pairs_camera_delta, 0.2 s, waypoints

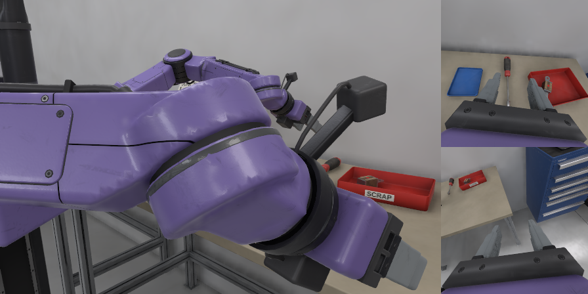R 137 95 323, 68 42 60, 58 19 -79, 58. L 257 -59 1054, 67 42 61, 59 19 -79, 58. Base. Camera 381, -2 -97 -25

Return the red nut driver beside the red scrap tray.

R: position x=+0 y=+0 z=+0 rotation rx=-0.3 ry=-0.9 rz=+0.1 | L: position x=-5 y=-3 z=-7 rotation rx=+0.0 ry=+0.2 rz=+0.1 | base forward=+0 left=+0 turn_left=+0.0
